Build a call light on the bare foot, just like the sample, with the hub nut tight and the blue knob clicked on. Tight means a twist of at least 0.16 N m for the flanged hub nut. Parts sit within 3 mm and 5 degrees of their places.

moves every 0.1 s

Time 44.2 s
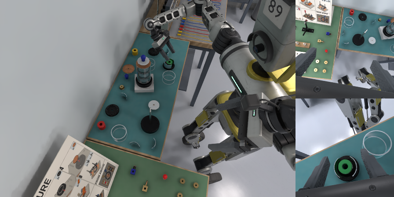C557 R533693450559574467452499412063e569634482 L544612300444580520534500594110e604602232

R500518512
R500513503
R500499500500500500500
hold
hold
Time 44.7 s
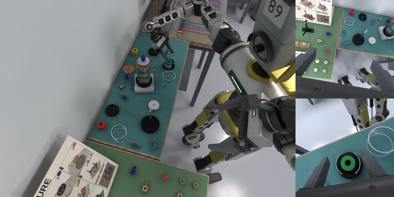C557 R533696451560574469455500411063e568634482 L544612300444580520534500594110e604602232

hold
hold
R500499489501502501500
R499498477501504503523
R497499463503509505500
R495501453505514508514
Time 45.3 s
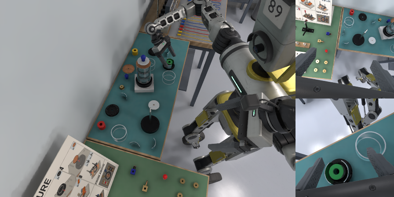C557 R532695439553578467446500416092e568634482 L544612300444581520534500594110e604602232

R495504451506515508500
R496509456505514507500
R497514472503509505500
R499517487
R500512496
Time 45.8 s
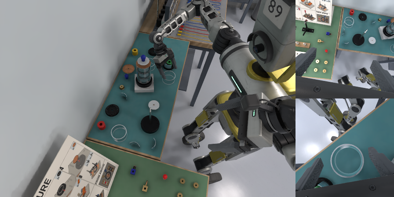C557 R531702423540585464433500426092e567634481 L544612300444581520534500594110e604602232

hold
hold
hold
R499507500
R499515500
R499518500
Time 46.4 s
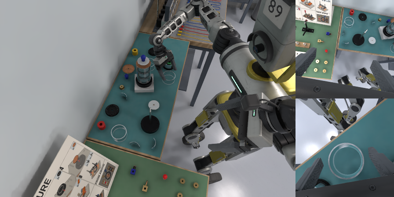C557 R531705423540585464433500426092e565634481 L544612300444580520534500594110e604602232

R500516500
R500509500
hold
hold
R500500500500500500472
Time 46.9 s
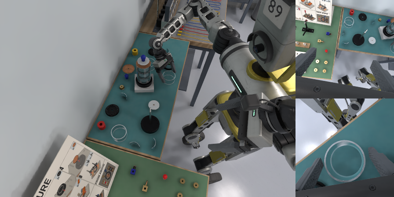C557 R531710423540585464433500426092e563634481 L544612300444580520534500594110e604602232

hold
hold
R500500500
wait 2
R501490500
R501479502500498500500
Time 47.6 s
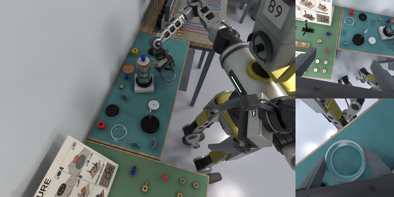C557 R531708423540585464433500426075e564634481 L544612300444581520534500594110e604602232

R501469512500489500500
R502465524500481500500
R503470537500475500500
R505480546500473499500
R506494549501475499500
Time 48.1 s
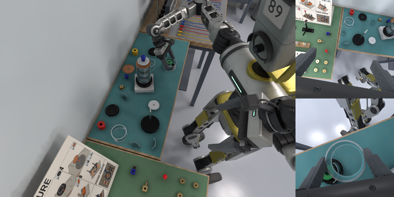C557 R532693438549585479463499407075e568633482 L544612300444580520534500594110e604602232

R505506546501478499500e507504501
R503515531501486499500
R500517513
R499511503
R500504501
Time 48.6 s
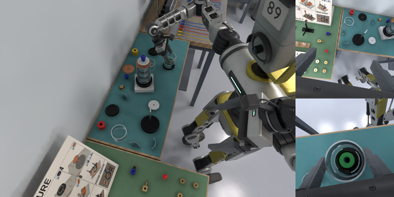C557 R533698451553584491483500402075e569634482 L544612300444580520534500594110e604602233

hold
hold
R500507500
R499514500
R500518501
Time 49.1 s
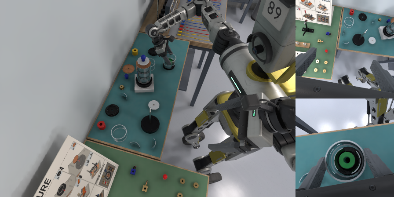C557 R533700451553584491483500402075e568634482 L544612300444580520534500594110e604602233

R500518501
R500515500
R500511500
R500506500
hold
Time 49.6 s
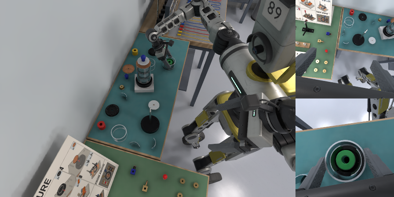C557 R533708451553584491483500401075e566635481 L544612300444580520534500594110e604602233

hold
hold
R500500500500500500500
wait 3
R500500500500500500514
R500500500500500500513
hold
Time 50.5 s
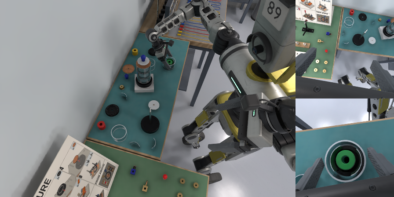C557 R533708451553584491483500401088e566635481 L544612300444580520534500594110e604602233

hold
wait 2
R500502500500497498500
R500503499499494496505
R500504499499490492500
R500505500499488490500
